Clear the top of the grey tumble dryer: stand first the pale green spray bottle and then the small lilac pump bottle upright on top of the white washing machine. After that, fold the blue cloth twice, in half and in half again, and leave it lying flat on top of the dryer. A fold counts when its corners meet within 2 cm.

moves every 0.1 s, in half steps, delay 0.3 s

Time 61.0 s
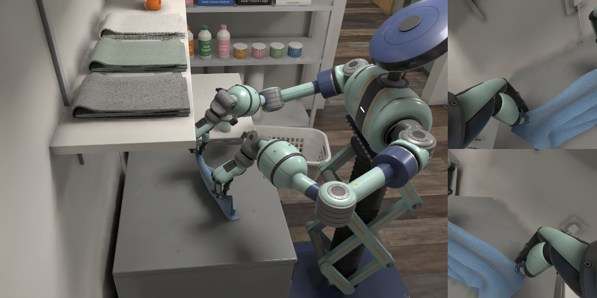C538 R482728533495600498409495459000t515536625i521550625m503548625r488547622e557712603 L503729483496600498591505541001t515463625i521446626m504447627r487453622e578680425

R566470504501494496500e498494509 L574474510501494496500e502490497
R566472504502494497500e499498502 L574472510502494497500e501494498
R565472503502494497500e500498503 L573474512502494497500e500492500
R561474505501494496500 L571474512501494496500e498482503
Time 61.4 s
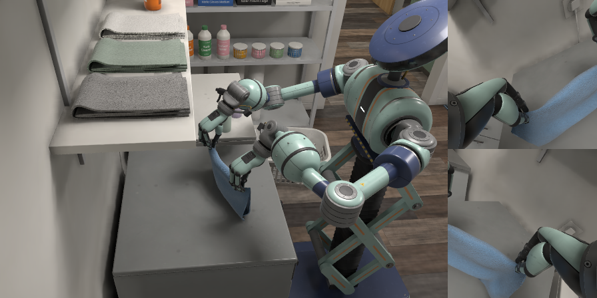C538 R496720534497600499411497455000t515536625i521550625m503548625r488547622e558712609 L520722485497600499589503545001t515463625i521446626m504447627r487453622e581676422

R546478504 L556480509i498521490e499466504
R532486501501498498500 L537488507500498497500e500466503
R517492500501498498500 L519492504e498480506
L509496502e496498505
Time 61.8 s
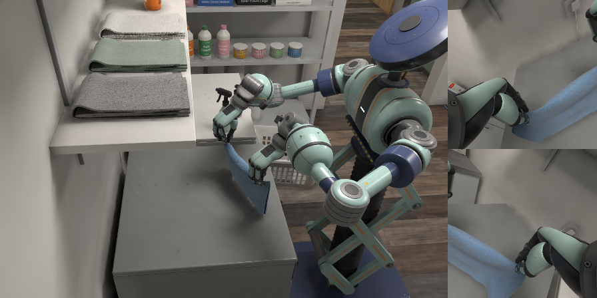C538 R507715534499600499413499451000t515536625i521550625m503548625r488547622e558712610 L533717487499600500587501549001t514463625i521446626m504447627r487453622e582673421

hold
hold
hold
hold
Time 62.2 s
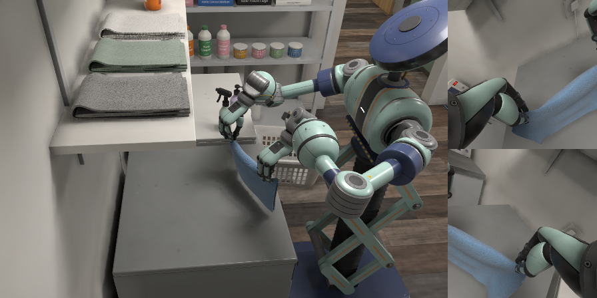C538 R511713535500600500413500450000t515536625i521550625m503548625r488547622e558711611 L538715488500600500587500549001t514463625i521446626m504447627r487453622e582668421

hold
hold
hold
hold
